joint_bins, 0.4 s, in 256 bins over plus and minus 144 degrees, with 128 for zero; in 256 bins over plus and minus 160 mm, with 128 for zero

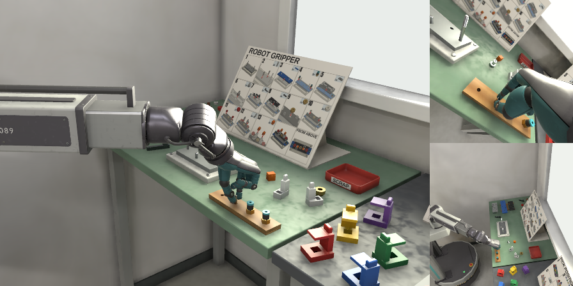R joints 56 89 88 25 -61 -45, 479 -489 32, 0 0 -100, 96 -29 0, 0, tips 15 39 122, 17 58 121, 7 34 81, -8 29 70, -17 30 62. Torso joints 530. Base. Camera -281 -968 529, 76 53 -38, 58 -82 0

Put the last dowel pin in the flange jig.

128 128 128 128 128 128 0 129 130 127 128 127 128 128 128 126 128 128 125 128 129 126 128 128 128 128
